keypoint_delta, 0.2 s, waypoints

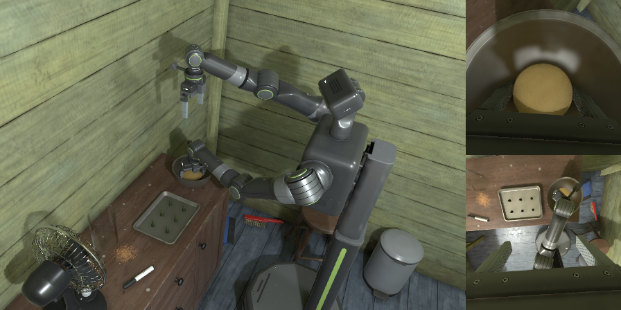R -80 779 1241, 0 100 0, 41 0 91, 110. L -81 1244 1378, -9 97 24, 94 0 35, 98. Camera 1287, 6 62 78, 100 -9 0

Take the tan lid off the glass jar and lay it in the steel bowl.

R500500500 L500500500510500504488500496
